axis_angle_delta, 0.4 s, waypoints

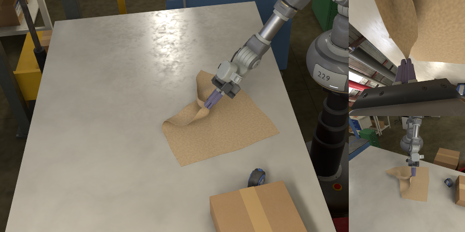R 686 -213 122, 71 -28 -65, -29 72 -63, 2. Camera 1635 591 1279, -50 -52 -69, -66 74 -8

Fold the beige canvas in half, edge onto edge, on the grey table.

position: 1.7 2.5 -1.4; rotation: -0.60 0.14 0.79 4.7; gripper: 0.0
